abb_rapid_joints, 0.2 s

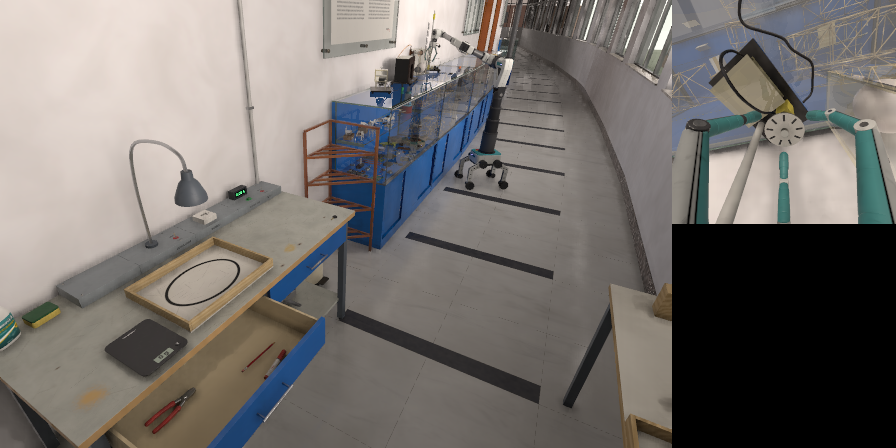R joints 112 -4 81 60 78 99 108, 666 -493 1325, 11 -14 -98, 97 23 8, 78, tips 0 -45 199, 39 22 199, -40 23 199. Torso joints 456. Base. Camera 2048 4100 1778, -6 -87 -49, -100 7 1
MoveAbsJ [111.6,-3.8,81.0,59.8,77.6,99.0,107.5], vmax, fine, tool0;
g_MoveTo 78.0;
Set_thumb [0.0,-45.5,199.4];
Set_index [39.4,22.3,198.9];
Set_middle [-39.5,22.6,199.2];
Set_torso [455.8];
Set_base [0.0,0.0,0.0];

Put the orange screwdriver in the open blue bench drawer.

MoveAbsJ [111.9,-3.4,80.9,59.1,77.5,99.4,107.8], vmax, fine, tool0;
g_MoveTo 78.7;
Set_thumb [0.0,-45.7,199.4];
Set_index [39.8,22.4,198.9];
Set_middle [-39.9,22.7,199.2];
